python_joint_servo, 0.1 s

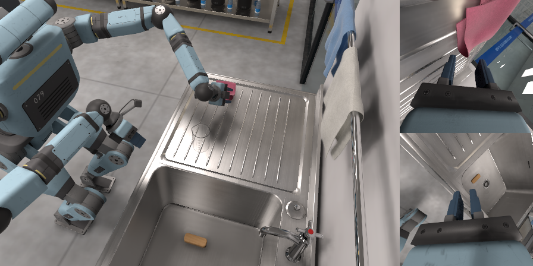R joints 99 39 -94 122 -120 78 23, 557 -119 1035, 60 11 -79, 74 -45 50, 17. L joints 100 25 -119 76 54 -88 50, 780 304 942, 43 69 -59, -7 67 74, 42. Torso joints 216. Camera 944 -663 1831, -19 62 -76, 96 29 0
right.servo_j([1.732, 0.678, -1.640, 2.138, -2.093, 1.357, 0.400])
right.gripper.move(0.017)
left.servo_j([1.739, 0.428, -2.078, 1.331, 0.944, -1.541, 0.877])
left.gripper.move(0.042)
torso.move(0.216)

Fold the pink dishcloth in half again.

right.servo_j([1.731, 0.678, -1.642, 2.138, -2.095, 1.356, 0.401])
left.servo_j([1.753, 0.479, -2.085, 1.386, 0.904, -1.423, 0.870])
left.gripper.move(0.040)
torso.move(0.217)
